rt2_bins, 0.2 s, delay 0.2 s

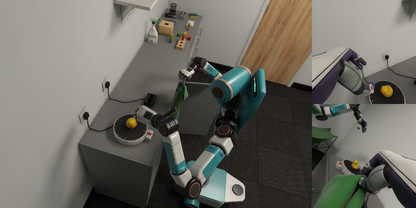R 364 -196 1088, 28 48 -83, 41 72 56, 0, tips 15 38 122, 23 49 119, 6 49 123, -8 29 64, -17 31 56. L 492 269 1249, 27 -53 -80, -93 6 -36, 48, tips 15 -15 122, 21 -80 123, 4 -76 123, -12 -76 120, -28 -81 106. Camera 304 941 2086, 13 -66 -74, -95 -28 9

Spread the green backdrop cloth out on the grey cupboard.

0 137 132 154 128 128 128 255 128 128 128 128 128 128 128 128 128 128 128 128 128 128 128 130 109 130 109 135 123 158 128 128 128 128 127 128 128 127 128 128 129 128 128 130 128
